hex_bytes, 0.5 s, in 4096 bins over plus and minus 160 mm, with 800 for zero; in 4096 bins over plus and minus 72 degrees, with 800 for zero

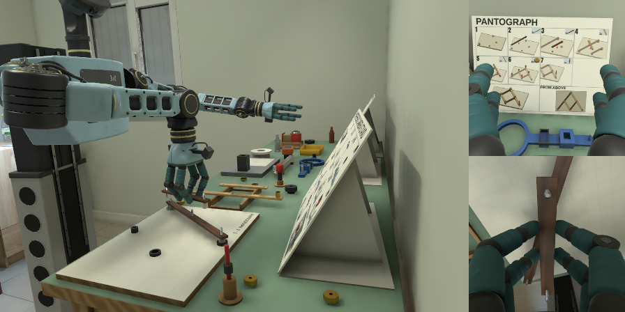R -125 251 786, 1 100 0, -65 1 -76, 12, tips 19 -14 130, 19 14 131, -19 14 131, -19 -14 130. L 238 110 1338, 93 12 -35, -35 0 -94, 112, tips 19 66 131, 19 -66 131, -19 -66 131, -19 66 131. Base. Camera 326, -1 20 98, 100 5 0

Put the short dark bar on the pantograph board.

85BC3687A7FD7FB91CFEC8008008008008008008008008008008008008018057FE800800800000800800800800800800800800800800800800800800800
